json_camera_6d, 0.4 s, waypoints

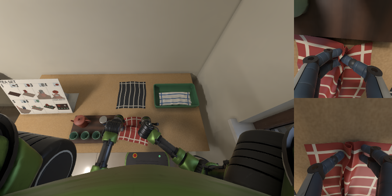R -6 226 878, 0 48 88, 1 88 -48, 32, tips 0 -6 146, 12 45 146, -12 42 147. L -192 216 885, 0 48 87, -1 -87 48, 0, tips 0 4 140, 12 -10 144, -12 -8 144. Base. Camera 1655, 0 -49 -87
{"right": {"position": [-0.006, 0.226, 0.878], "rotation": [1.000, -0.004, 0.005, 0.006, 0.877, -0.480], "gripper": 0.032, "thumb": [0.000, -0.006, 0.146], "index": [0.012, 0.045, 0.146], "middle": [-0.012, 0.042, 0.147]}, "left": {"position": [-0.192, 0.216, 0.885], "rotation": [-1.000, 0.006, -0.003, -0.007, -0.875, 0.484], "gripper": 0.000, "thumb": [0.000, 0.004, 0.140], "index": [0.012, -0.010, 0.144], "middle": [-0.012, -0.008, 0.144]}, "base": [0.000, 0.000, 0.000]}

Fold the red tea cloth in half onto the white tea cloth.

{"right": {"position": [-0.006, 0.229, 0.881], "rotation": [1.000, -0.003, 0.004, 0.004, 0.876, -0.482], "gripper": 0.000, "thumb": [0.000, 0.025, 0.126], "index": [0.012, 0.015, 0.141], "middle": [-0.012, 0.012, 0.141]}, "left": {"position": [-0.192, 0.216, 0.888], "rotation": [-1.000, 0.006, -0.002, -0.006, -0.876, 0.481], "gripper": 0.000, "thumb": [0.000, -0.012, 0.130], "index": [0.012, 0.009, 0.136], "middle": [-0.012, 0.009, 0.135]}, "base": [0.000, 0.000, 0.000]}
